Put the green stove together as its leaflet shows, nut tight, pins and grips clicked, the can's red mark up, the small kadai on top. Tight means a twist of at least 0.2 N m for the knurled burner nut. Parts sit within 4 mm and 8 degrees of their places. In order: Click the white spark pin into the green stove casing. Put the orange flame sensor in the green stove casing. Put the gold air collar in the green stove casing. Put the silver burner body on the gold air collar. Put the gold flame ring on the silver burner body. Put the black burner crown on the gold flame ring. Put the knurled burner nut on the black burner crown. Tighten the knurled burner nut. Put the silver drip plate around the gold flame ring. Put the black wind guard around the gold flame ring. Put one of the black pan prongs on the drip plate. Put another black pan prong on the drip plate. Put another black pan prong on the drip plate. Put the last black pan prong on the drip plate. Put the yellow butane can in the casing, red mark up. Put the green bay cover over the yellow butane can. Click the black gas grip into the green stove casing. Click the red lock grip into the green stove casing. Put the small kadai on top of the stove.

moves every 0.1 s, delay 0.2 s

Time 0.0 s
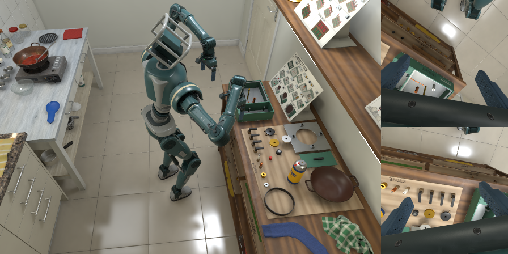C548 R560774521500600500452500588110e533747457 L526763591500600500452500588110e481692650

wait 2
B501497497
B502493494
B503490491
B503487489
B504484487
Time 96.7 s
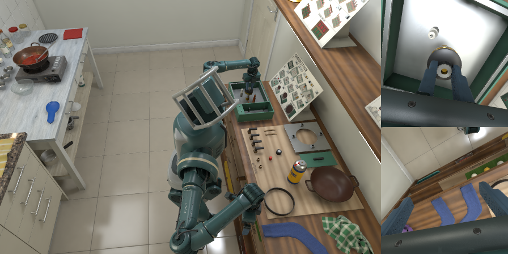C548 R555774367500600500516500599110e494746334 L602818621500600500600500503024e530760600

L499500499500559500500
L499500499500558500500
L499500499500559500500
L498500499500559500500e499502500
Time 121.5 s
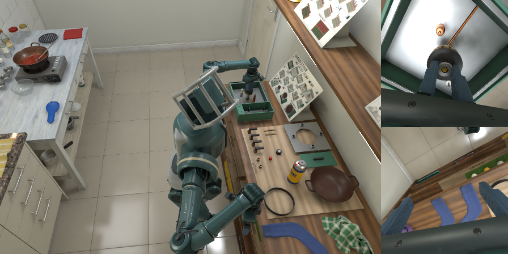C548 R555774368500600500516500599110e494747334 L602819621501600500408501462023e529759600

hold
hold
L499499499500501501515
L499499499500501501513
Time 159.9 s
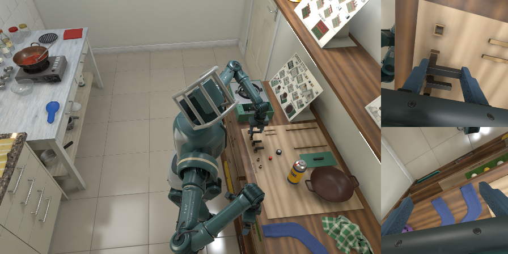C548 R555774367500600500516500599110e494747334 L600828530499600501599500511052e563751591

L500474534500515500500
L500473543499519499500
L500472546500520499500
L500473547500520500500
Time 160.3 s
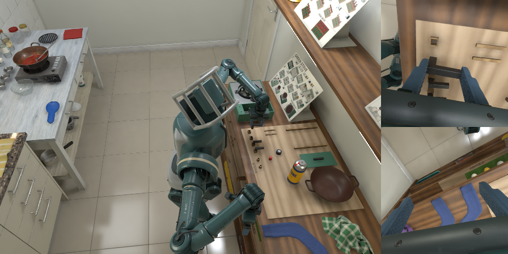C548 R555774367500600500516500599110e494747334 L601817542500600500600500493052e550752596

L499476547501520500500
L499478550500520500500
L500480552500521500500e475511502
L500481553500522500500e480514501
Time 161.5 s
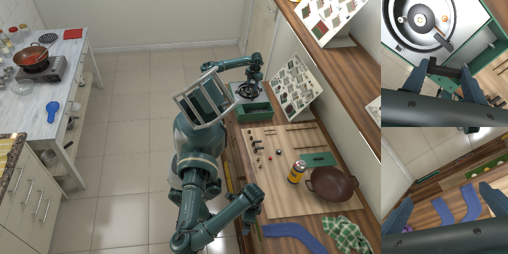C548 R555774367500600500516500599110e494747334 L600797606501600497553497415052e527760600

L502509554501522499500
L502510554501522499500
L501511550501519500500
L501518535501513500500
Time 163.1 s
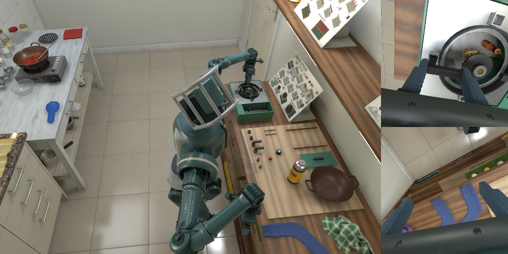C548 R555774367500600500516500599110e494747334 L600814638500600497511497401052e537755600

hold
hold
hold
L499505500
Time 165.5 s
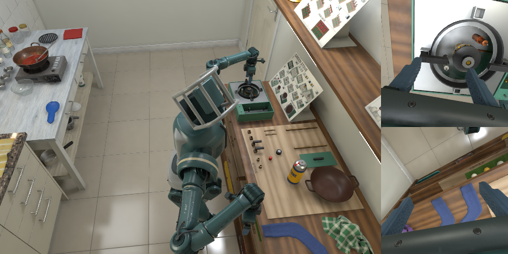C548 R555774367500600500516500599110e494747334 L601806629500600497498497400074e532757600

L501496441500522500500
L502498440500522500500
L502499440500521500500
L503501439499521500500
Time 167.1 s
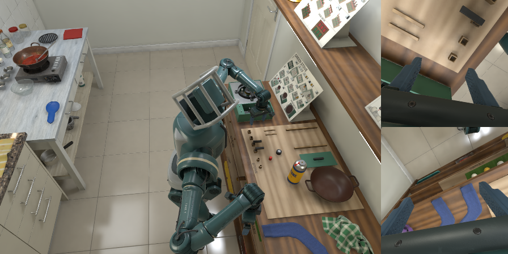C548 R555774367500600500516500599110e494747334 L602817534500600500405500468074e558750593

L501523455499514500500
L500524473499508500500
L500522490
L500514499
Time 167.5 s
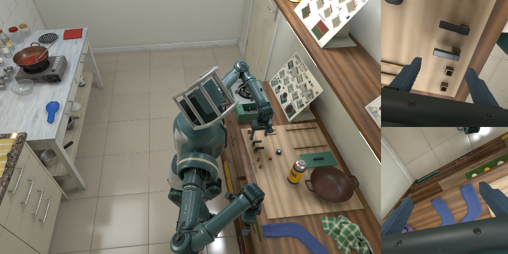C548 R555774367500600500516500599110e494747334 L602826516500600500401500488074e575748582

L500505501500500499500
hold
hold
L501506500
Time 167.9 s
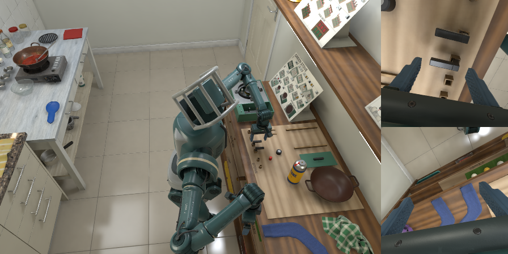C548 R555774367500600500516500599110e494747334 L602830515500600500401500489074e576750581

L501513501500501500489
L500517501
L500515501
L500509500
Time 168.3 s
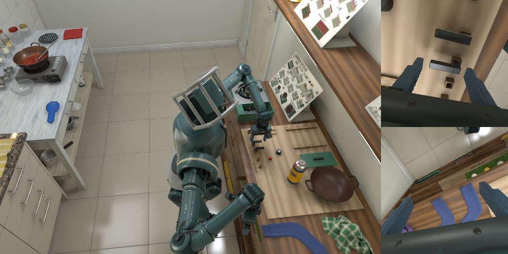C548 R555774367500600500516500599110e494747334 L602834516500600500401500490063e577751581

hold
hold
L500500500500500500481
hold
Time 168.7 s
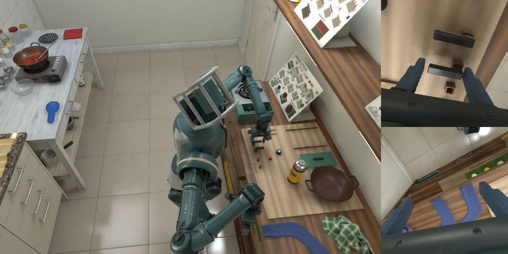C548 R555774367500600500516500599110e494747334 L602836516500600500401500490063e577752580

hold
hold
L502500501500500500490
L502500501500500500490
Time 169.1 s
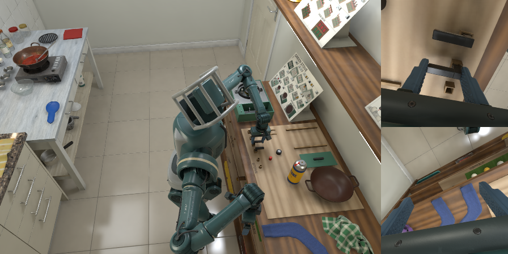C548 R555774367500600500516500599110e494747334 L602836516500600500401500490052e577752580

L502499501500500500490
L501493501
L501486501
L501480501
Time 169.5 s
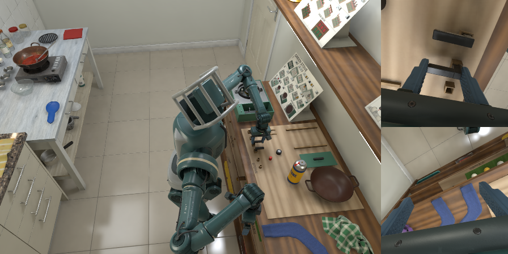C548 R555774367500600500516500599110e494747334 L602836516500600500401500490052e577752581

L500481501
L500488500
L500496500
hold
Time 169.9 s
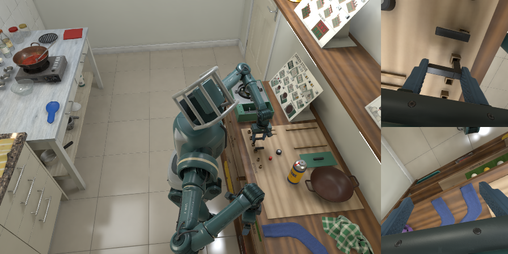C548 R555774367500600500516500599110e494747334 L602829516500600500401500490052e575750582

hold
hold
hold
L499500500
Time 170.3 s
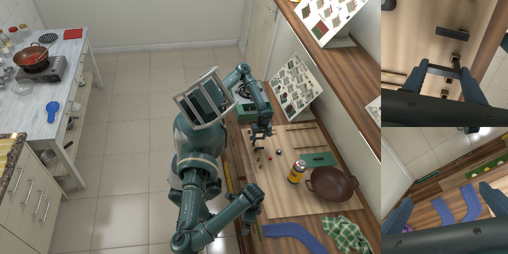C548 R555774367500600500516500599110e494747334 L602829516500600500401500490052e575750582

hold
hold
hold
L499492502
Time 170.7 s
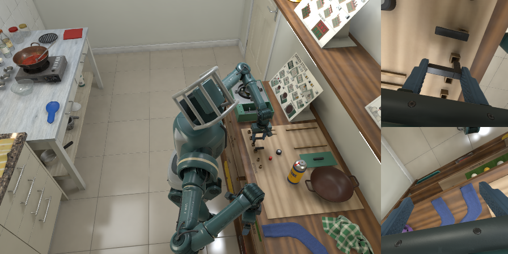C548 R555774367500600500516500599110e494747334 L602829516500600500401500490052e575750582

L498484507e490493508
L496479522500501499500e476494517
L493479539500503499500e458499528
L490479549
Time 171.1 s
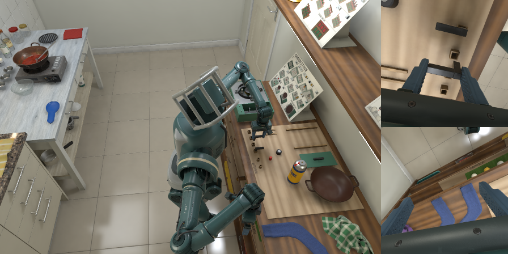C548 R555774367500600500516500599110e494747334 L601823520501600500400501490052e570748586

L490479552
L491478551501501500500
L491477551501500500500
L491478551501499500500
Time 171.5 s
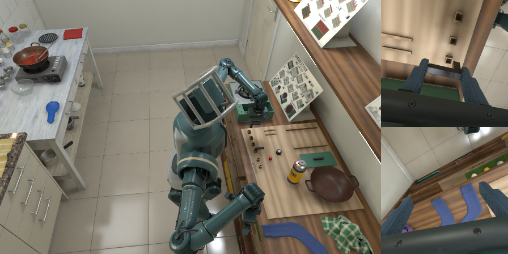C548 R555774367500600500516500599110e494746334 L597814541501600499400501493052e547752597

L491479552e456519506
L492481553501498500500e463520502
L492484554
L491489557501498500500
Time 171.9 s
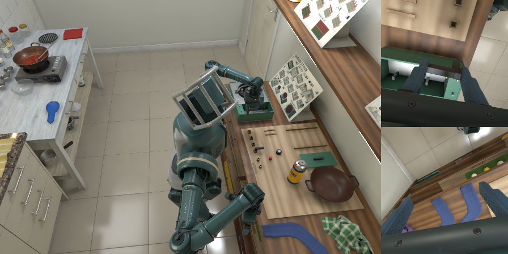C548 R555774367500600500516500599110e494747334 L594806562502600499400502491052e529760600

L490495558501498499500
L490498558
L491499557
L491499556
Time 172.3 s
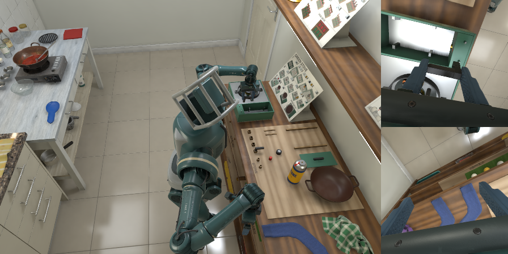C548 R555774367500600500516500599110e494747334 L590803585503600500401503489052e516765599

L491499557
L491500557502499499500
L493502553
L495511536e500501500
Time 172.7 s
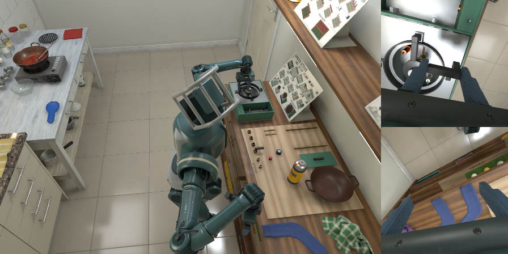C548 R555774367500600500516500599110e494747334 L586802609503600500401503489052e512764599

L498520519
L500522508
L500518502
L500511500
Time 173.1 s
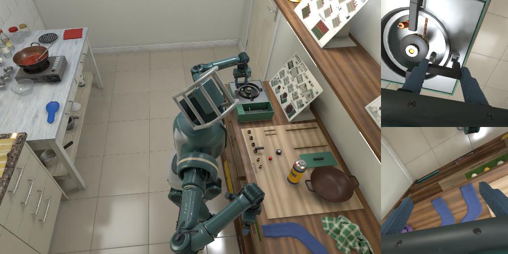C548 R555774367500600500516500599110e494747334 L585809619504600501401504488052e511765599

hold
hold
hold
L500503499499501500500
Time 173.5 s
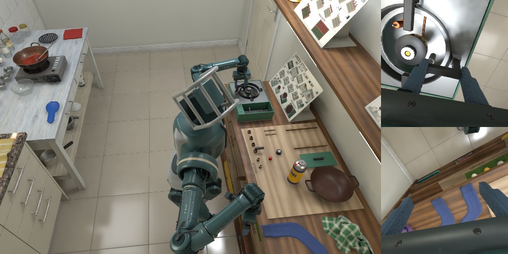C548 R555774367500600500516500599110e494747334 L585812619504600501401504488052e511765599

L500506499
L499508499
L499507500
L500504500
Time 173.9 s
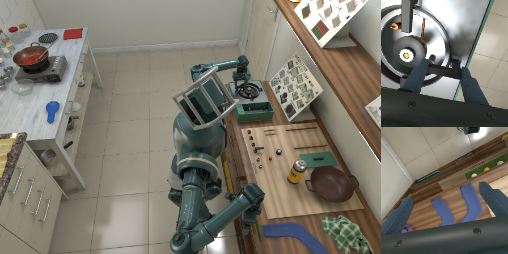C548 R555774367500600500516500599110e494747334 L585814619504600500401504489052e510765599

hold
hold
L500505500
L500509500500500500514e499504499
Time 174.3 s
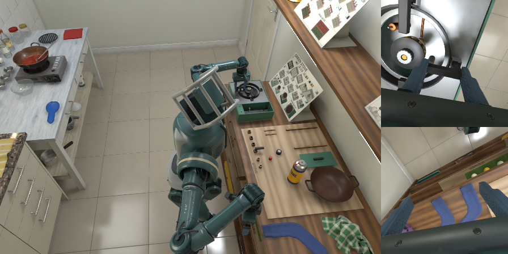C548 R555774367500600500516500599110e494747334 L585815619504600500401504489052e510765598

L500508500500500500512
hold
hold
hold
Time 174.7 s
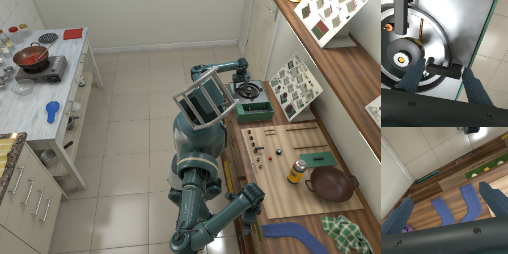C548 R555774367500600500516500599110e494747334 L585818619504600501401504489064e510766598

hold
L500491500500500499510
L500482498
L501475490500500500500
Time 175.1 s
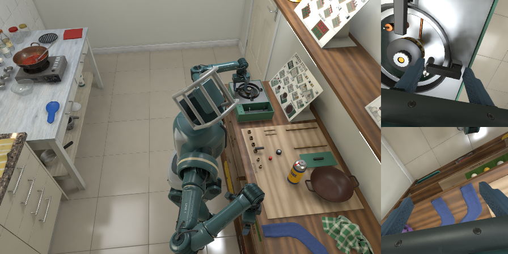C548 R555774367500600500516500599110e494747334 L585817619504600501401504489067e510766598

L504474478
L507478463500501501500e505500501
L509486452e506502501
L510494446e509498502
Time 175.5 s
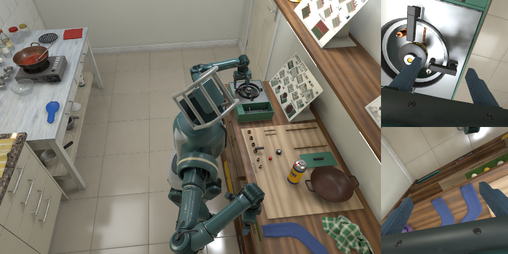C548 R555774367500600500516500599110e494747334 L586807610504600501401504490074e511765599

Re500501499 L510499444499501501500e512495503
L509503443e514495503
Re498497500 L509505443499501501500e519495503
L509508443499502501500e524493503
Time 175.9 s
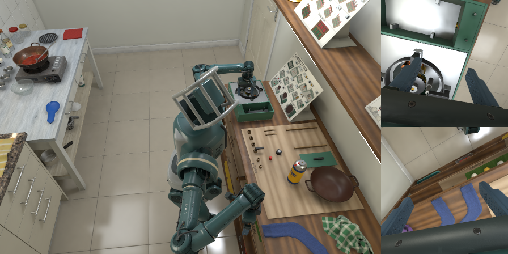C548 R555774367500600500516500599110e494748334 L590805587503600501400503491074e515763599

L510508445e527490503
L508511446500502500500
L508512447500503500500
L509512447499503501500
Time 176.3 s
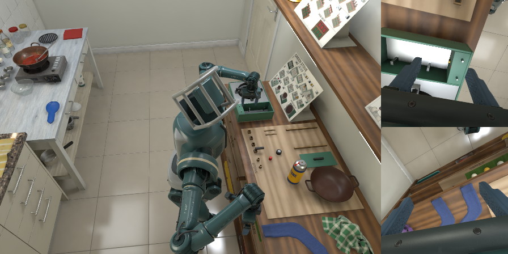C548 R555774367500600500516500599110e494747334 L593809564503600501400503493074e527759600

L510511447499502501500
L510510447499502501500
L509510446
L509511445e556485477
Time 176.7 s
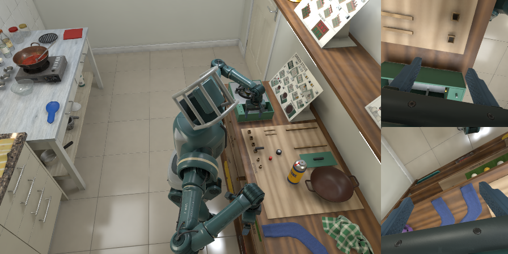C548 R555774367500600500516500599110e494747334 L597814542501600501400501497074e546753598

Re499498500 L509512444499499500500e556485472
L510512445499497500500
L509513446499496500500
L508516451499496500500
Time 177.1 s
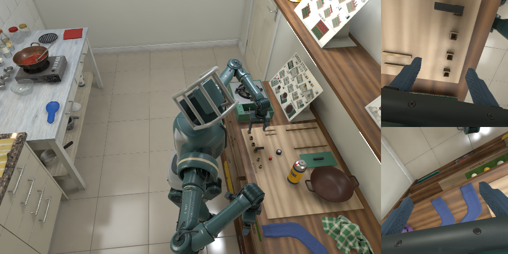C548 R555774367500600500516500599110e494747334 L600818519501600500400501495074e570747586

L506519460500496500500
L504521477
L502520492
L501513500499500500500e501503500
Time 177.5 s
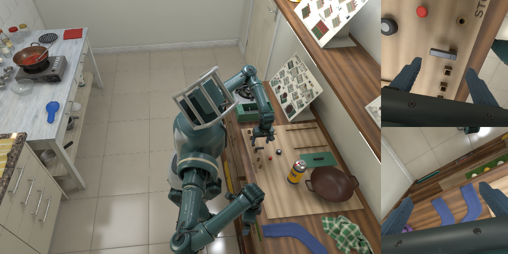C548 R555774367500600500516500599110e494747334 L602826503500600501400500490074e585749572

Le500499500
hold
hold
L501507501
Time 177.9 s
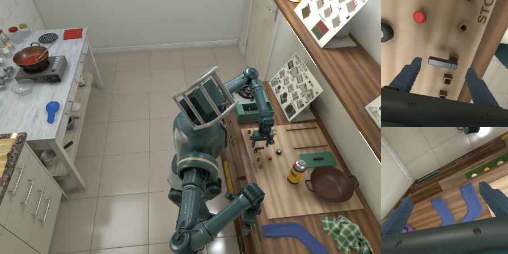C548 R555774367500600500516500599110e494747334 L603829503500600500400500490074e585750572

L502513501500500500489
L502516500
L501515500
hold
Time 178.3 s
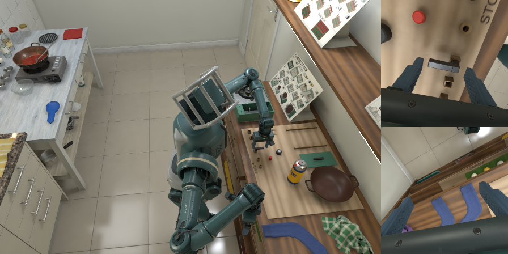C548 R555774367500600500516500599110e494747334 L603834503500600500400500490063e586752571

L500503500
L500500500
L500500500500500500481
hold
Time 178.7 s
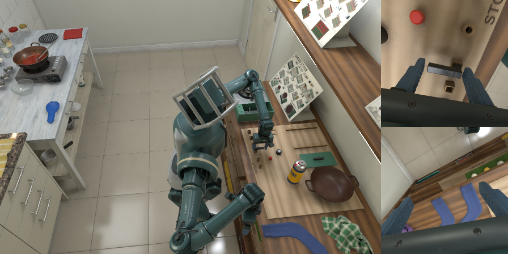C548 R555774367500600500516500599110e494747334 L603836503500600500400500490063e586753570

hold
hold
L500500500500500500490
L500500500500500500490
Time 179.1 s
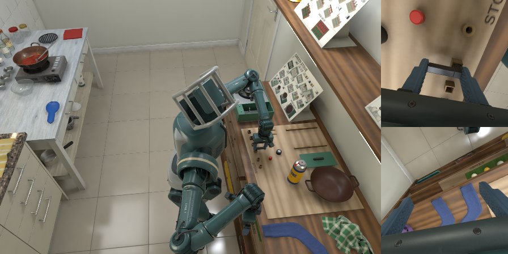C548 R555774367500600500516500599110e494747334 L603836503500600500401500490052e586753571

L500496500
L500489500
L500483500
L500482500
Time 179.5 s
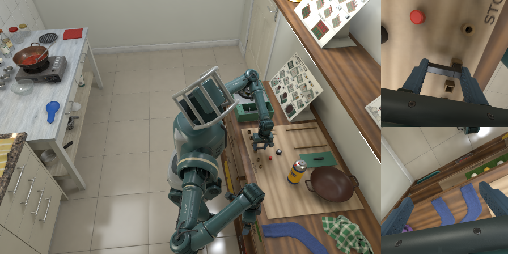C548 R555774367500600500516500599110e494747334 L603834503500600500401500490052e586752571

L500486500
L500493500
hold
hold
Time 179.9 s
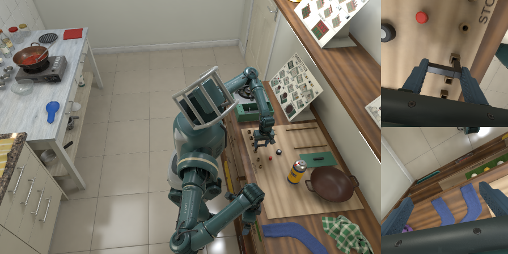C548 R555774367500600500516500599110e494747334 L603829503500600500401500490052e585750572

L500492503500499500500
L501485508500497500500
L503482519500487499500
L505484531500476499500e476494524
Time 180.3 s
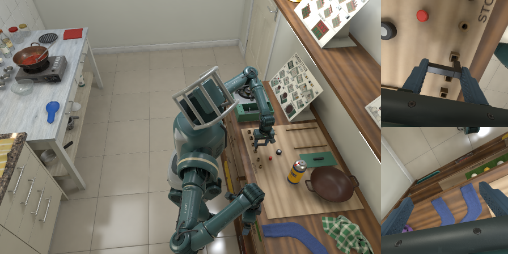C548 R555774367500600500516500599110e494747334 L603826504500600500401500488052e584749574

Re501501500 L506485540500470500500e469495528
L506486545500468500500
L505486546501467500500
L505486546501467500500
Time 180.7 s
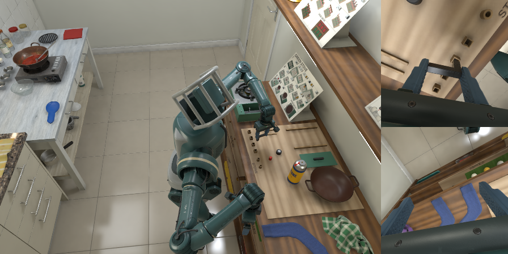C548 R555774367500600500516500599110e494747334 L606819520501600500413501451052e571748585

L506487546501467500500
L506488547501467500500
L505489546501467500500
L505489545501467500500
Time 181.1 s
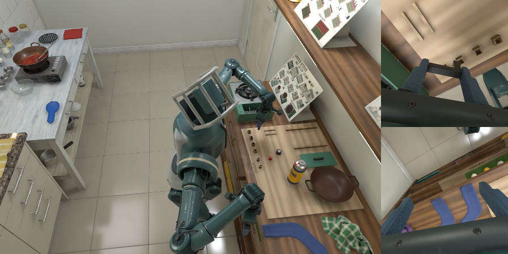C548 R555774367500600500516500599110e494747334 L608814539501600501445501416052e557750593

L504489544501467500500
L504490543501467500500
L505490543501467500500
L505491544500467500500
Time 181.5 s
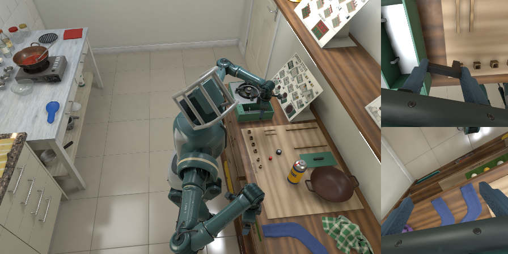C548 R555774367500600500516500599110e494747334 L610809558500600502491502400052e547752597

L505492545500467500500
L505493545501467500500
L505494544501467500500
L505496544501467500500
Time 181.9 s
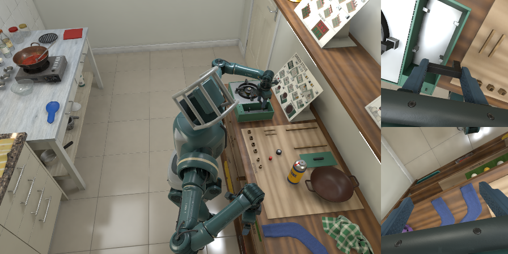C548 R555774367500600500516500599110e494747334 L613806576499600501538502408052e542754599

L506497544501467501500
L507498542501468501500
L506497541501467500500
L505496541501467500500
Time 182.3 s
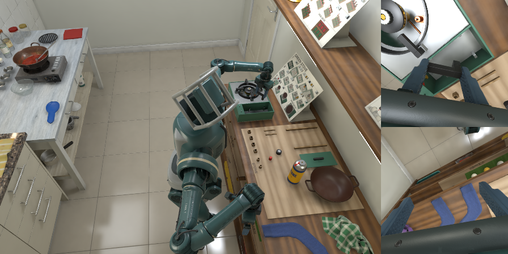C548 R555774367500600500516500599110e494747334 L615804594497600501576503436052e542754599

L504496541500468500500
L504497541500468500500
L504498540501467500500
L504500536501469500500e516493495
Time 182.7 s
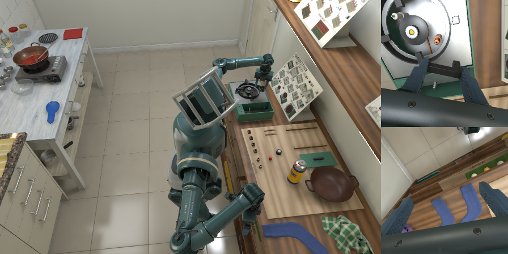C548 R555774367500600500516500599110e494747334 L617803612497600499598503478052e545753598

Re500501500 L504509525501479500500e512495495
L503519513501490500500e508498497
L502523505
L502518501
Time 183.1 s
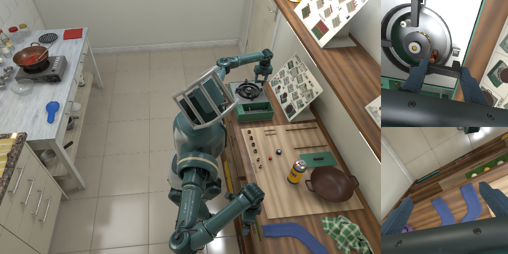C548 R555774368500600500516500599110e494747334 L618807623496600499599504510052e550751596

L500511501
hold
L500500500
hold
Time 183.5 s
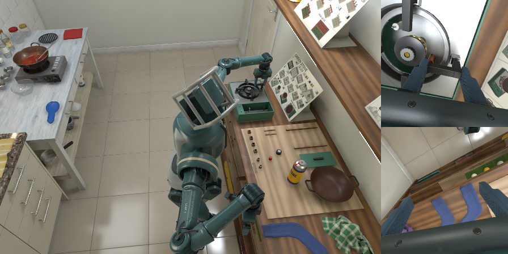C548 R555774367500600500516500599110e494747334 L619812623496600499599504510052e551752596

hold
hold
L499503499499500500500
L499507499
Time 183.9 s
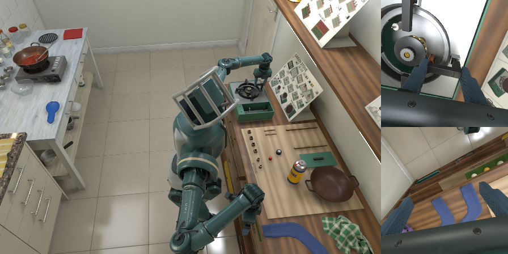C548 R555774367500600500516500599110e494747334 L619812623496600500599504510052e551752596

L499509500
L500509500
hold
hold
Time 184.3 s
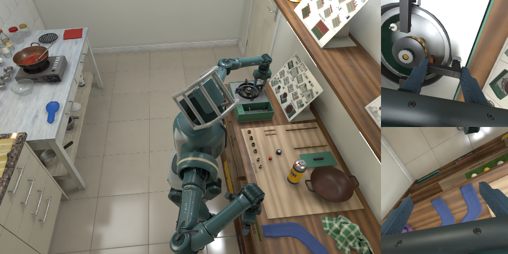C548 R555774367500600500516500599110e494747334 L618815623496600499599504510052e551752596

hold
hold
hold
L501500499
